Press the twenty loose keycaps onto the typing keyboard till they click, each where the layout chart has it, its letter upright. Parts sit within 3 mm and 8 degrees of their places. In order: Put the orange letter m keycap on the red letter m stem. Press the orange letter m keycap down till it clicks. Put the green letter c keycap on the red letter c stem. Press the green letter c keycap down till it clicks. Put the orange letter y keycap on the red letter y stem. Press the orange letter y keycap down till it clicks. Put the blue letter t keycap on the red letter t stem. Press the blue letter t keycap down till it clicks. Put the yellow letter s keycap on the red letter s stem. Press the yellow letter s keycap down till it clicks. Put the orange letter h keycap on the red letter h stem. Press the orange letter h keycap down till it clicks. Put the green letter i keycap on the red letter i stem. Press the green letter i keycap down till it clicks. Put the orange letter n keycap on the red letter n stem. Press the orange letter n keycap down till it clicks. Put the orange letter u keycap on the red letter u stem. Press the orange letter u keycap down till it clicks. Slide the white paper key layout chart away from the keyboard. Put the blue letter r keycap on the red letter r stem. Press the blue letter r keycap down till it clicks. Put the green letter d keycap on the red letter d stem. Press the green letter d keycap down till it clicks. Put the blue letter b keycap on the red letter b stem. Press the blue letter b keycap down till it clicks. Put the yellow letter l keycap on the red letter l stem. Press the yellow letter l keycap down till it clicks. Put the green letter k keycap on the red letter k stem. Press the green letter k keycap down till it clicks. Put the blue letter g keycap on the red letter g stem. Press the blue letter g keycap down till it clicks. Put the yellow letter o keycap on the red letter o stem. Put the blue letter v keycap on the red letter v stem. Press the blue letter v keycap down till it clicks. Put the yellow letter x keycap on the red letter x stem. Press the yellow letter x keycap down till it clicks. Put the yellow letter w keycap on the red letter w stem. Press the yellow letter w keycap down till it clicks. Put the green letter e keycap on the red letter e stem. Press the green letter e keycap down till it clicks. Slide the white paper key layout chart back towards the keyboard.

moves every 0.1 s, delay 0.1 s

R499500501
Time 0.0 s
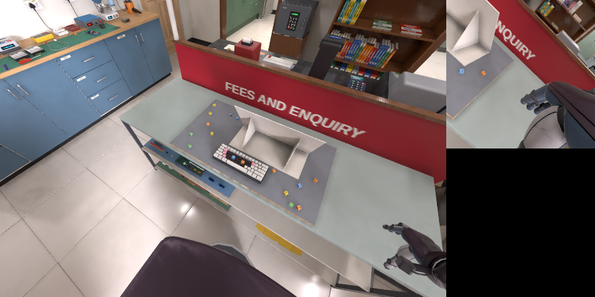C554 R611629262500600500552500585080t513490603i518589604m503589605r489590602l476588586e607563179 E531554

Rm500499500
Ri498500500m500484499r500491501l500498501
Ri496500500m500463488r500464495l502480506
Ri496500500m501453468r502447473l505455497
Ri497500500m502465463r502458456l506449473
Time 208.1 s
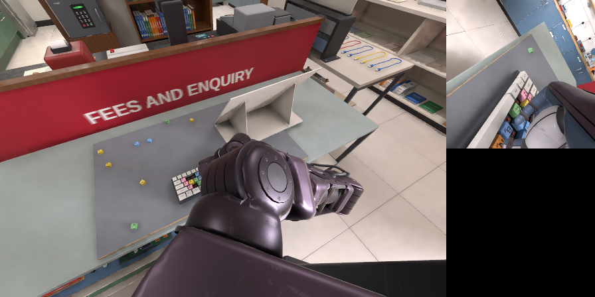C554 R490643319492596526409504458016t513519605i513558606m505537556r491534551l482534546e571601287 E428554

R510495503504502491500t500502500m500501503r500500502l501499503
R506497502503502493500i500499500m500500502r500500502
Rm500500502
Rr500500502l500500502
Rm500500502r500500502
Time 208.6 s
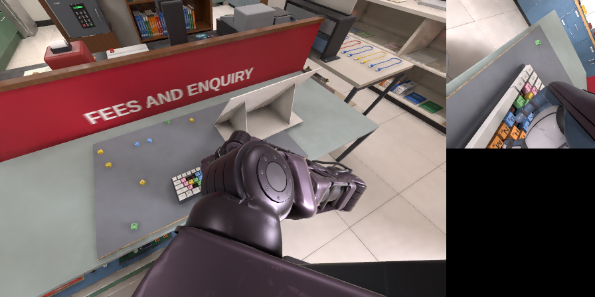C554 R494642320501596529409513460015t513521605i513558606m505537560r491534554l482533549e572599288 E428554

R499501499
R499506499
R499511499m500499501
R499509499
hold
Ri500501500
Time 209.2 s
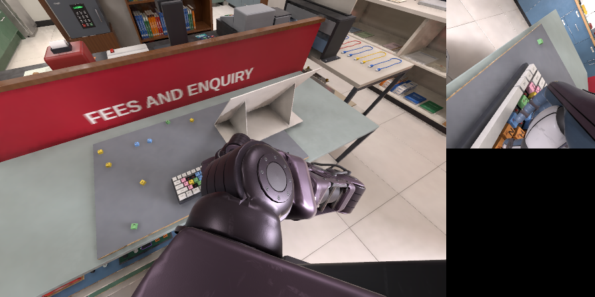C554 R494645320501596530409513460014t513521605i512557606m505536562r491534555l482533550e571600288 E428554

hold
R500501501
R499494503500502499500i500501500
R497487507499506499500i500501500
R492484517497514500500
R488485527495523500500e489504525
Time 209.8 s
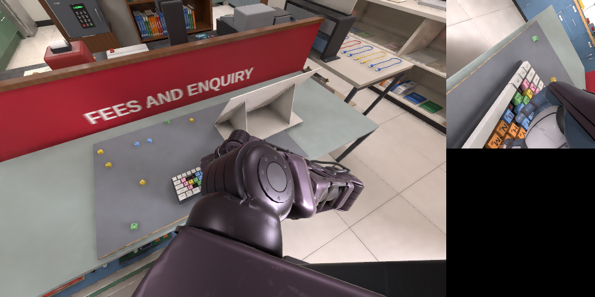C554 R493640324504596527405512470014t513521605i513558605m505536562r491534555l482533550e570601291 E428554

R486490535493529500500e488499533
R485496539493532501500i500499500e486499532
R485499539494533502500e485499529
R485499538494533502500e484498528
R485499538494533503500e483498526
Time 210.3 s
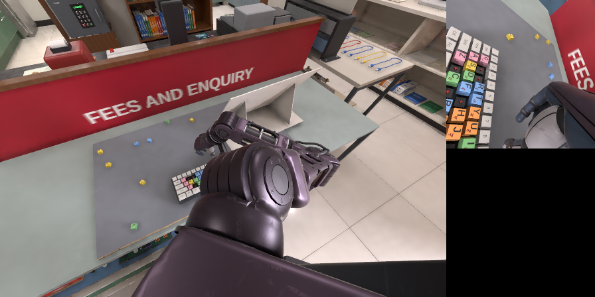C554 R486638343513599508404510526014t513521605i513558605m505536562r491534555l482533550e562600307 E428554

R486500539495533504500e484497524
R486500538496533505500e484496523
R487500538496533506500e485492524
R487500538497534506500e482495522
R487501538498534507500e480498520
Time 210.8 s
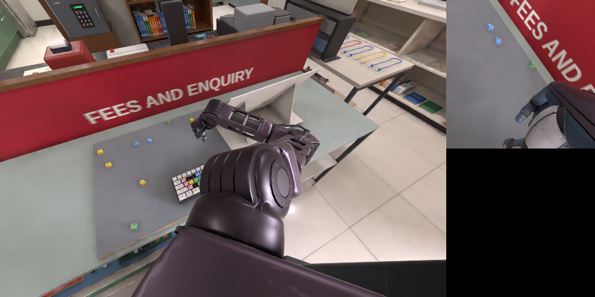C554 R479638364503600493436507576014t513521605i513558605m505536562r491534555l482533550e553598320 E428554

R486501538499533507500e478498519
R487502537500533507500e477496519
R487503537500533507500e474499517
R487505537501534507500e471498517
R487507536503533507500e467503514
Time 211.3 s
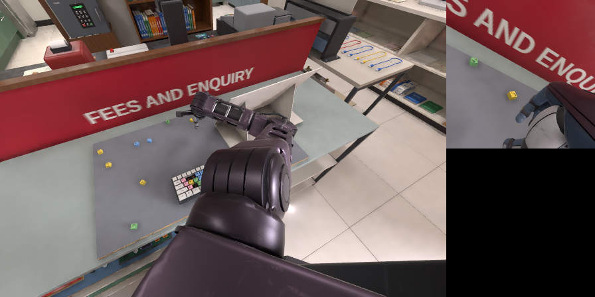C554 R471639385486599495492504600014t513521605i513558605m505536562r491534555l482533550e540596331 E428554

R488509536504533507500
R488513532503531506500
R488515527503526504500
R490514517503517502500
R494511508502508501500
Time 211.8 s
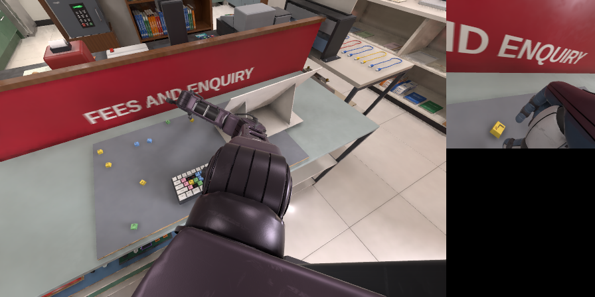C554 R465645402477597510541501591014t513521605i513558605m505536562r491534555l482533550e520602333 E428554

R497507502
hold
hold
hold
R500500498
R500501499
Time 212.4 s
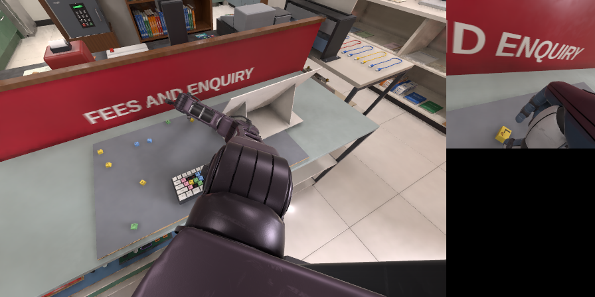C554 R465647403477597511543500590014t513521605i513558605m505536562r491534555l482533550e518603332 E428554

R499507501
R498514502
R497515502501501501500
R498511502
R499507500
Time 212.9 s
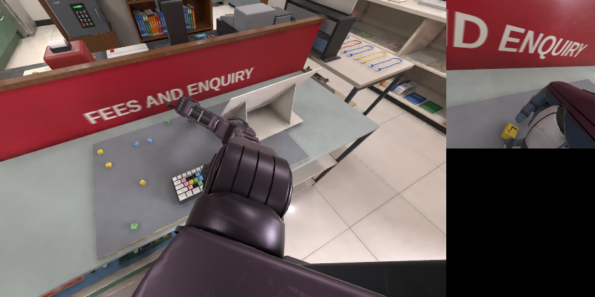C554 R464653404476597511544500590014t513521605i513558605m505536562r491534555l482533550e515605331 E428554

hold
hold
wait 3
R501498500
hold
hold
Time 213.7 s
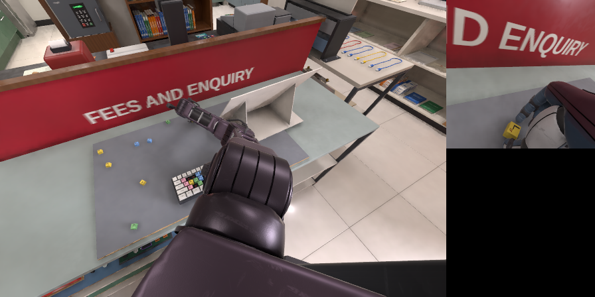C554 R464653404476596512544500590014t513521605i513558605m505536562r491534555l482533550e514605331 E428554

hold
Rt500506500i500495500
hold
Rt499506500i500495500
Rt500506500i501494500
Rt500506500i501494500
Rt500503499i500497499
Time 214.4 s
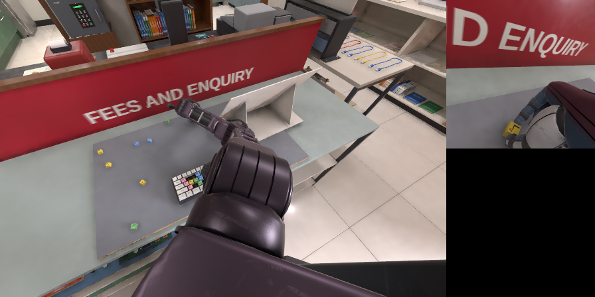C554 R464653404476596512544500590005t513527605i513552606m505536562r491534555l482533550e514605331 E428554

R500500499t501508497i501493497m500500498r500500498l500500499
Ri501492497m500500497l501500498
R501495498t501510497i502491497r500500497
R503487497m500500497l501500498
R505477493r500500498l501500498
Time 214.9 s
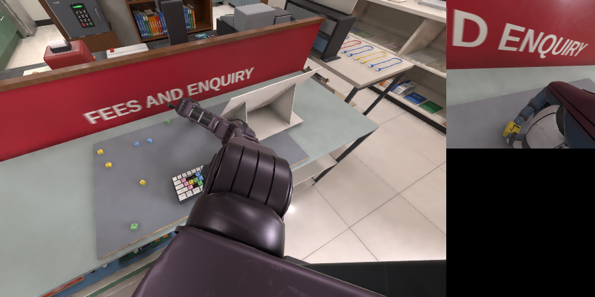C554 R465651404477596512544500590003t513528605i514551605m506536559r491534552l483533548e516604331 E428554

R506468488e520490505
R507468480500497500500m500500497r500500498l500500498e526486506
R506477471500493500500e532484505
R505487464499490500500e536479505
R505493460499486500500m500501498r500501498l500501499e537474504
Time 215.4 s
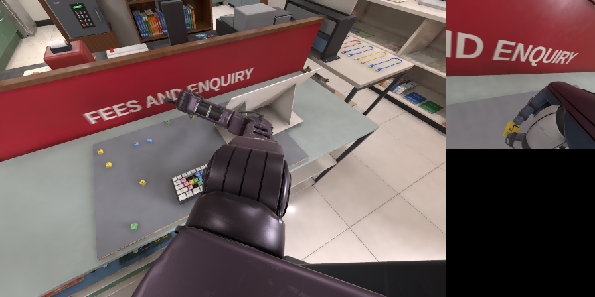C554 R468638392475596510536499593003t513528605i514551605m506537555r492534550l482533545e531597334 E428554

R507497458499482499500e538469503
R509499456499479499500e536473498
R510501456499477500500e536485489
R512501458499476500500e536499478
R516501460499474500500
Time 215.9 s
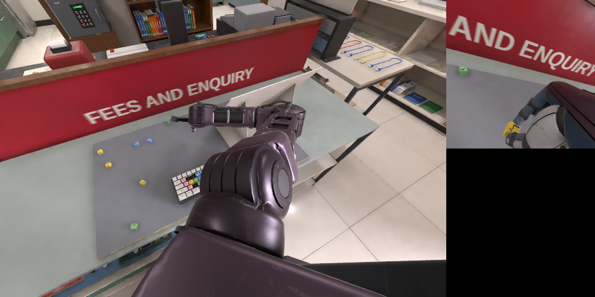C554 R473638369474597500497499600004t513528605i514551605m506538554r492535549l482534545e551588329 E428554

R518501462499473500500e537497471
R520500464499472500500e535499467
R520499469500472500500e531499466
R519500474500474500500e525495472
R516500479500478500500e519493479
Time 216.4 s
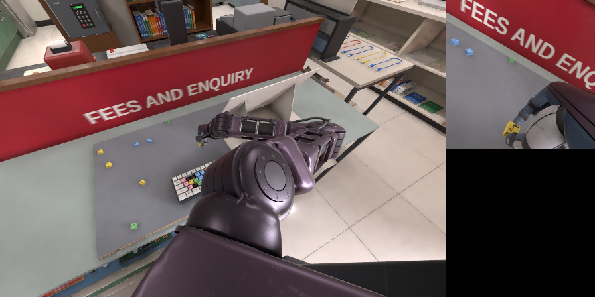C554 R483638351478597487449500586004t513528605i514551605m506538554r492535549l482534545e568586313 E428554

R513500484500481500500e514492485
R511500486500483500500e510488492
R510501487499484500500e509489494
R510501488499483500500e507496492
R510500489500482500500t502510498i500491498r500501499l500501499e505501490
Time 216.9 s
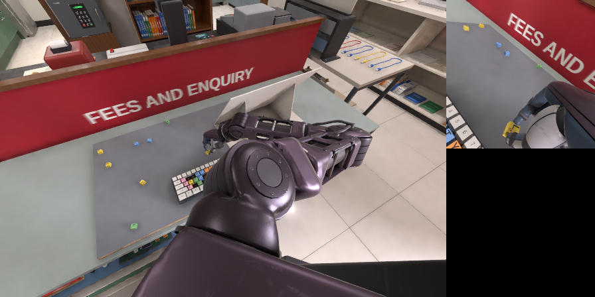C554 R490638343483597480424500565004t513528605i514551605m506538554r492535549l482534545e574582306 E428554

R510499488500482500500e504501491
R510499488500481500500e502503492
R511500488500478499500e500508493
R510501488500475499500e496514495
R510501488500472500500e492520496
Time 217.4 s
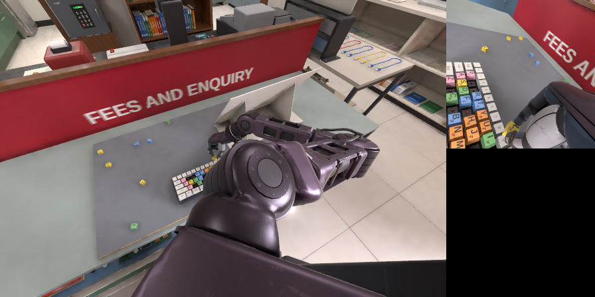C554 R497638337492597476405500532003t514529605i513552606m506538554r492535548l482535544e574586302 E428554

R509501489500469500500e490517503
R507501490500468499500e490505514
R506503491500467499500e492491524
R504505492500468499500e491488527
R503507493500474500500t500508497e490493522
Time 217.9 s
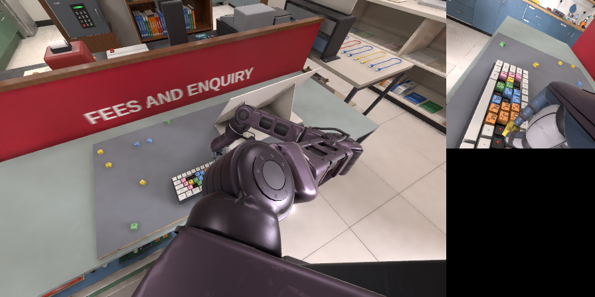C554 R502639331507597475404500474003t514529605i513552606m506538554r492535548l482535544e570587309 E428554

R502508494500482500500
R501507496500490499500
R499504498500496499500
R499501499
hold
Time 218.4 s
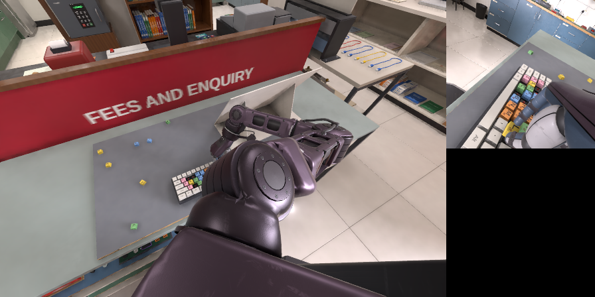C554 R502642330511597477410500457004t513528605i513552606m506538554r492535548l482535544e568587313 E428554

hold
hold
hold
R498501500
hold
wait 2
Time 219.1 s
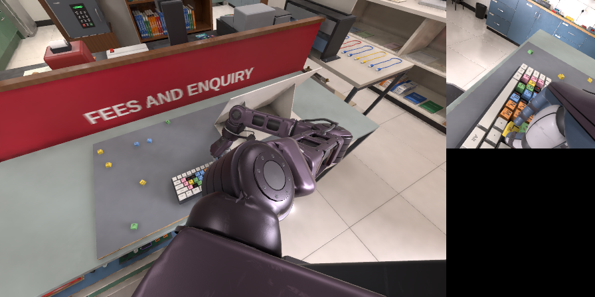C554 R502642330511597477410500457004t513528605i513552606m506538554r492535548l482535544e568587313 E428554

R499504500500497500500
R499508501500496500500e496497508
R499506501500497500500e497496507
R499502500
hold
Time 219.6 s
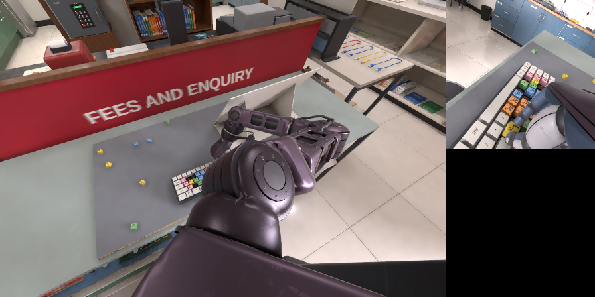C554 R502645331512597477412500453004t513528605i513552606m506538554r492535548l482535544e566586315 E428554

hold
Rt499506498i501492497
R499499500t500502499i501497499
R499498500t500499500i500501500
R499498499t501498500i500504500
R501496500502499498500t500496500i499506500
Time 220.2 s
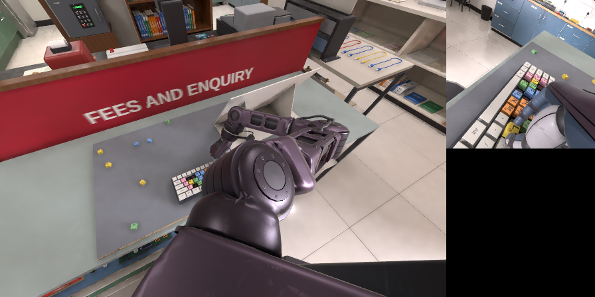C554 R502644331512597477412500453006t513527605i513552606m506538554r492535548l482535544e566586315 E428554

R504494501503499495500t500493500i499507500m500500503r500499503l500500502
R507494503504498492500t500495500i500504500m500501504l500499503
R507495503504497491500m500499505
R504497502503498494500i500499500m500500503r500500502l501498503
hold
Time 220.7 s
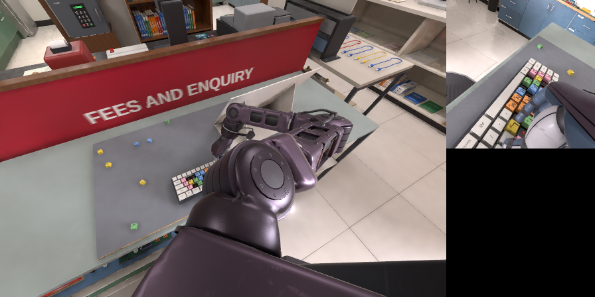C554 R506642332523596483414512450015t513521605i513559606m506537558r492534551l482534546e567581318 E428554

Rm500500502r500500502l501499502
Rt499500500
R500501500r500500502l500500501
R500507500m499500502
R500512500r500500502l500500501
R500508500m500500501
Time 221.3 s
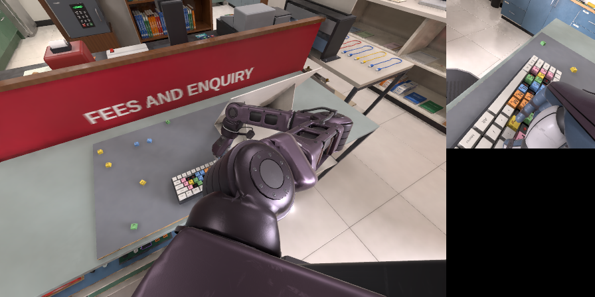C554 R506644332524596484414513450015t512520605i512558606m505537561r492534554l482532549e566582318 E428554

R500503500
hold
Ri500501500l500501500
R500501499
R501495497501502500500
R502489493502505501500
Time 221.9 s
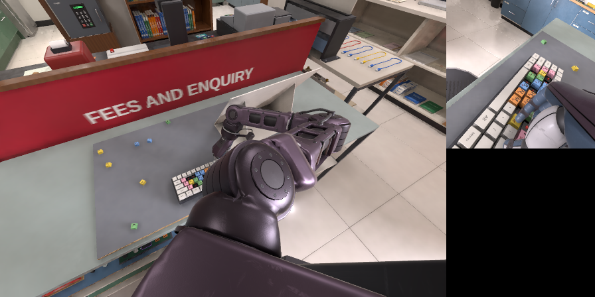C554 R506644333524596484414513451014t512520605i513558606m505537562r492534555l482533550e567582317 E428554

R502486485504511503500
R501488479507517505500
R498493478508521506500e520516450
R492497482508523506500e511526449
R480500491509525505500e497537456
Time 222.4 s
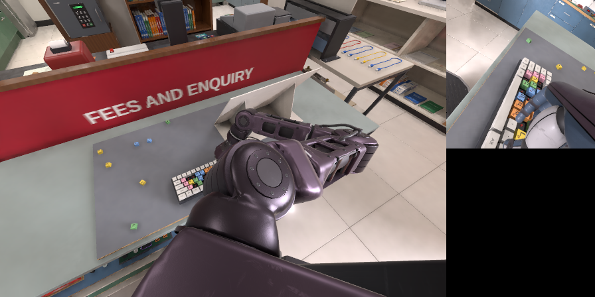C554 R506639324512599489403509478015t512520605i513558606m505537562r492534555l482533550e576588296 E428554

R469501502508526504500e485540473
R458502515506524503500e477534502
R451502525505521501500e469529526
R449500533503518500500e466518543
R449499538503516500500e464506552
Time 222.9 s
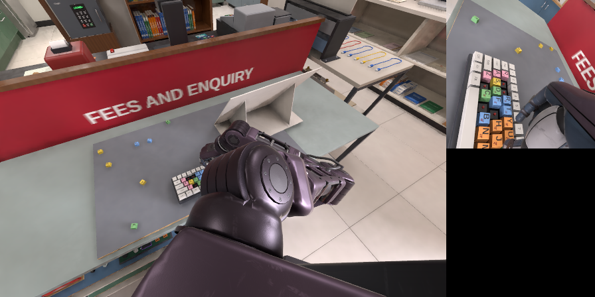C554 R486640331504600498403505522015t512520605i513558606m505537562r492534555l482533550e563605300 E428554

R450499541503514500500e461500554
R452500543504512499500e459495551
R455499545505512498500e455495544
R458499548507511497500e453497534
R464499550509511495500
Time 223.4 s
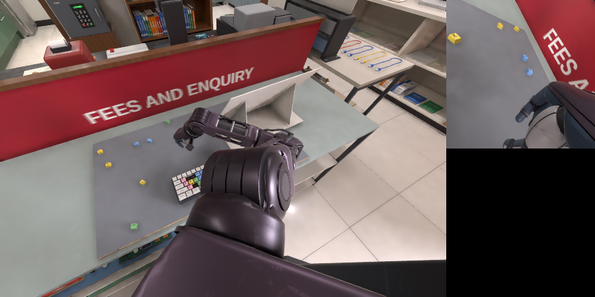C554 R461640354506600503411504546015t512520605i513558606m505537562r492534555l482533550e540603325 E428554

R470499552512510493500
R476501551513509492500
R479502548513508492500
R480503543510506494500
R478504536506503497500
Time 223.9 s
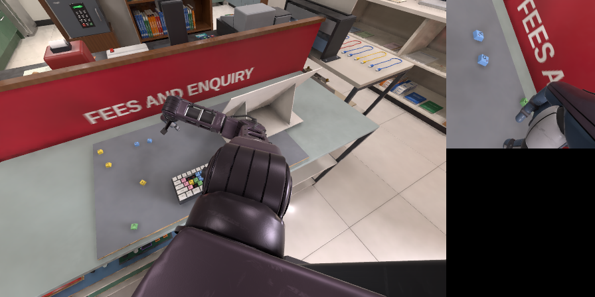C554 R447640382521596520421504561015t512520605i513558606m505537562r492534555l482533550e516602334 E428554

R477506530503502500500
R477507525501501503500
R480510520499501504500
R483511515498501503500
R489510510499500502500
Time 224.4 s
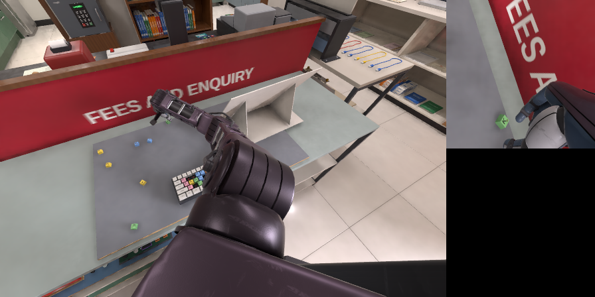C554 R434644396519596521423501564015t512520605i513558606m505537562r492534555l482533550e497600334 E428554

R496508505499499502500
R500505502
hold
hold
hold
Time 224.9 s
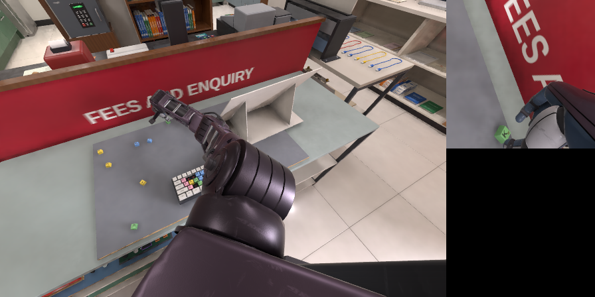C554 R432647399517597520423500564015t512520605i513558606m505537562r492534555l482533550e495600334 E428554

hold
hold
R502499499
hold
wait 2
R501507501
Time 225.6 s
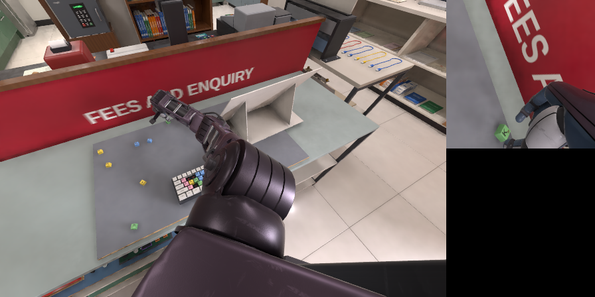C554 R432647399517597520423500564015t512520605i513558606m505537562r492534555l482533550e495600334 E428554

R501514503
R500515504
R500512504
hold
R500501499
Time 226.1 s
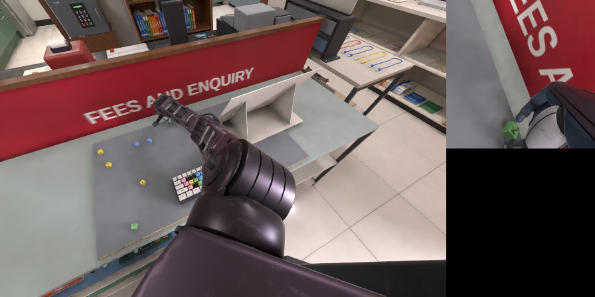C554 R433654401517597520423500564015t512520605i513558606m505537562r492534555l482533550e492599333 E428554

hold
hold
Rt500506500i500494500
hold
Rt500506500i500494500
Rt500506500i500493500
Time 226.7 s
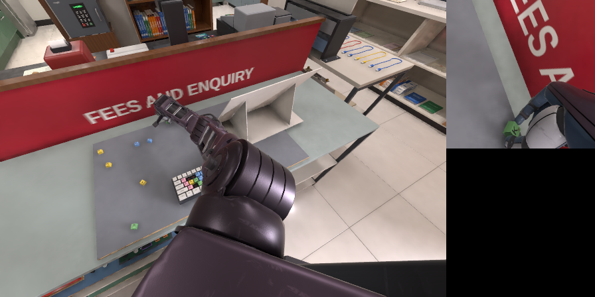C554 R432654401517597520423500564007t512526605i513553606m505537562r492534555l482533550e491600333 E428554

Ri501493500
Rt501504498i501495498
R501499499500501500500t501508497i501491496m500500498r500500498l500500498
Rm500500497
Rt501511497i501491497r500500498
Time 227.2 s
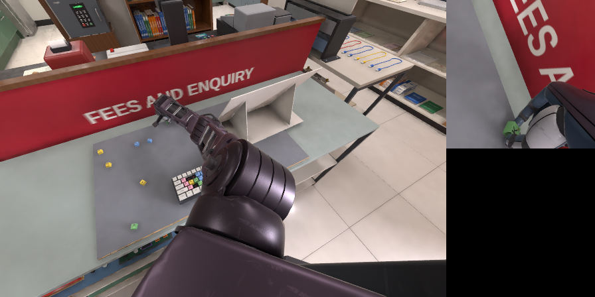C554 R433654401517597520424500564005t512526605i513550605m506537560r492534554l482533548e492600333 E428554

R500498498t501510498m500500497r500500498l501500498
R499496498r500500498
R499490497
R498484496m500500497r500500498l500500498
R499481496
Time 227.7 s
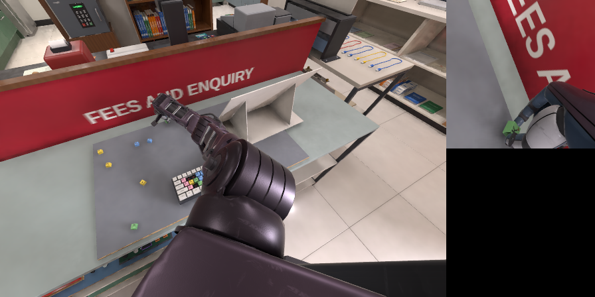C554 R432650400517597520424500564004t512527605i513551605m506537557r492534551l483533546e493599333 E428554

R501480496
R504477492m500500498r500501498l500501499
R507476486
R510481480
R511488476
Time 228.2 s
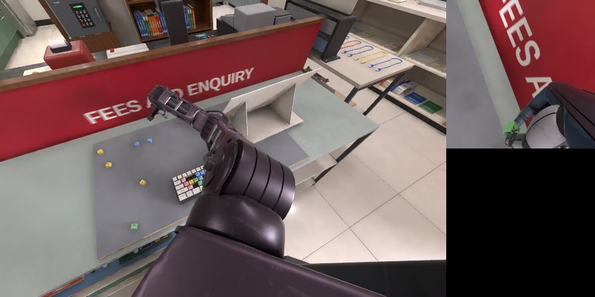C554 R434639394517596520424500564004t512527605i513551605m506537554r492535549l482534544e502600335 E428554

R509493480
R506496487
R503498493
hold
hold
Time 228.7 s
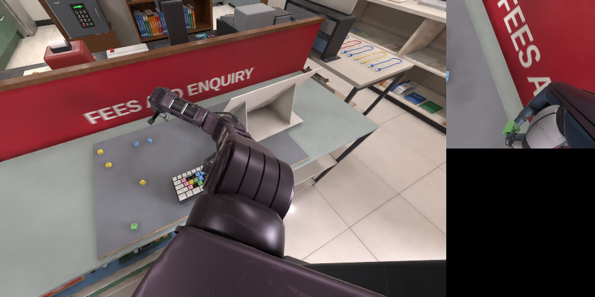C554 R437637389517597520424500565004t512527605i513551605m506537554r492535549l482534544e507601334 E428554

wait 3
R499499499
hold
hold
R500500499
hold
R500499499
R500494499e500495500
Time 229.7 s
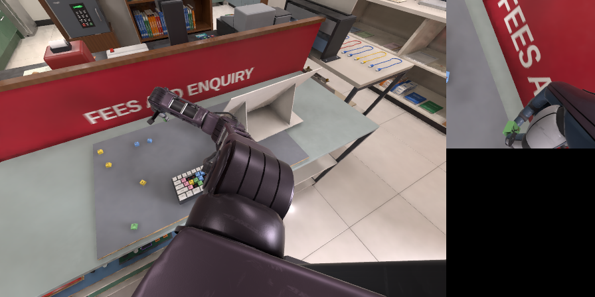C554 R437637389517597520424500564004t512527605i513551605m506537554r492535549l482534544e507601334 E428554

R500486499e500486500
R500478499e500479500
R500475499e500477501
R500477499e501479501
R500482499e500481500
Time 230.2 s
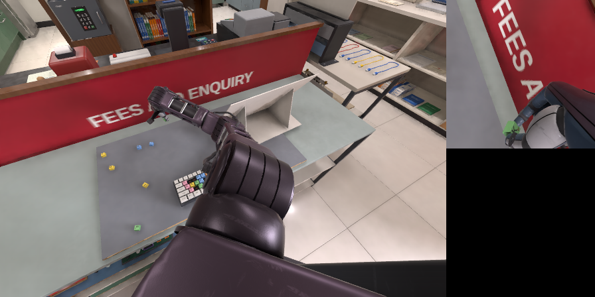C554 R437636389517597520424500565004t512527605i513551605m506537554r492535549l482534544e507600335 E428554

R500489499e500487499
hold
hold
hold
hold
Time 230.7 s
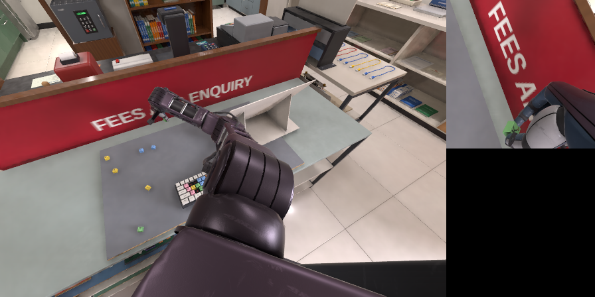C554 R437637389517597520424500564004t512527605i513551605m506537554r492535549l482534544e507601334 E428554

hold
B502502499
B506508496
B512515492
B518523488
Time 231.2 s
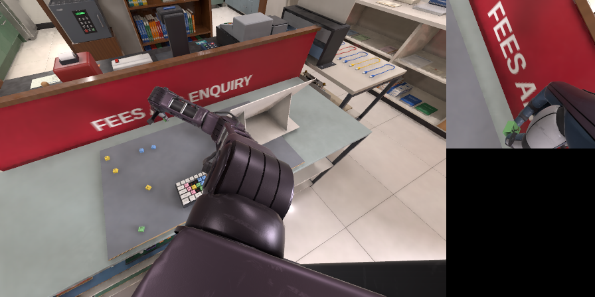C554 R436637388517597520424500564004t512527605i513551605m506537554r492535549l482534544e506601334 E428554

B524530484
B530537480
B534542478
B537546476
B540550474
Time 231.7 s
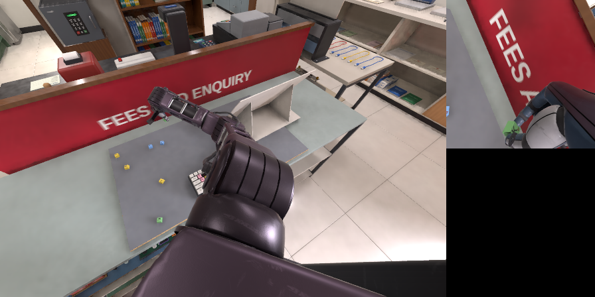C554 R437637388517597520424500564004t512527605i513551605m506537554r492535549l482534544e507601334 E428554

B543552472
B543552472
B543552472
B543553472
B541550473
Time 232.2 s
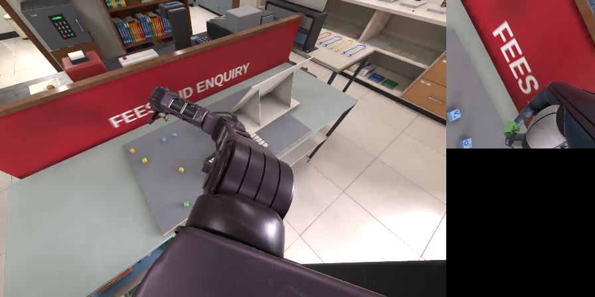C554 R437637389517597520424500564004t512527605i513551605m506537554r492535549l482534544e507601335 E428554

B538547475
B534542478
B530537481
B526531483
B519524487
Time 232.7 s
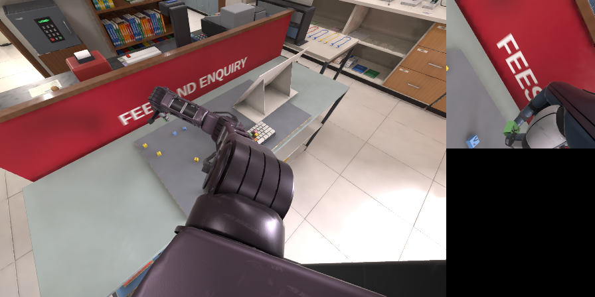C554 R437637389517597520424500565004t512527605i513551605m506537554r492535549l482534544e508601335 E428554

B513517491
B508510495
hold
Rt501510497i501492498
hold
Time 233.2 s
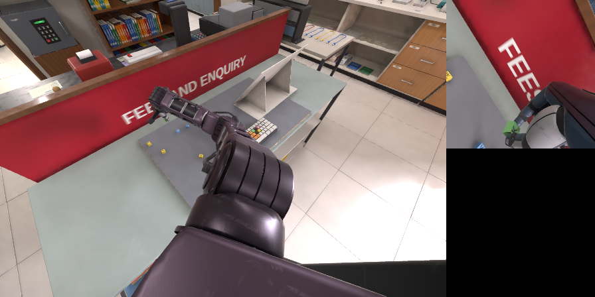C554 R437637389517597520424500565004t512527605i513551606m506537554r492535549l482534544e507601334 E428554

hold
hold
hold
hold
hold
R506490499500501500500
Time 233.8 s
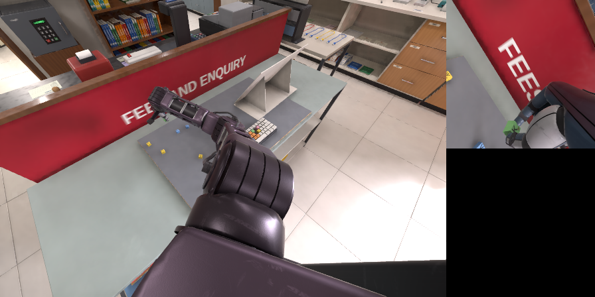C554 R437637389517597520424500564004t513528605i513552606m506537554r492535549l482534544e507601334 E428554

R514483499500502500500
R528487499500504500500
R542495499500506500500
R548502499500508500500
R549507499500510500500
